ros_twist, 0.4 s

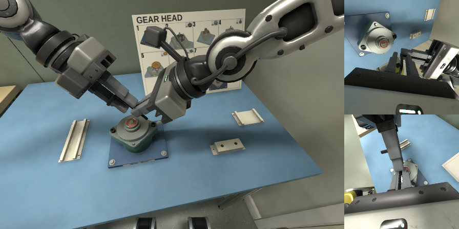R 334 73 167, 12 76 -64, 99 -16 0, 6. L 336 96 181, -11 -63 -77, -12 -76 64, 23. Base. Camera 118 -1 392, 66 0 -75, -1 -100 0

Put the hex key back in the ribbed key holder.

right_twist: {linear: {x: 0.000, y: 0.000, z: 0.000}, angular: {x: 0.00, y: 0.00, z: 0.00}}
right_gripper: {position: 0.000}
left_twist: {linear: {x: 0.003, y: 0.008, z: 0.013}, angular: {x: 0.00, y: 0.00, z: 0.00}}
left_gripper: {position: 0.030}
cmd_vel: {linear: {x: 0.000, y: 0.000}, angular: {z: 0.000}}
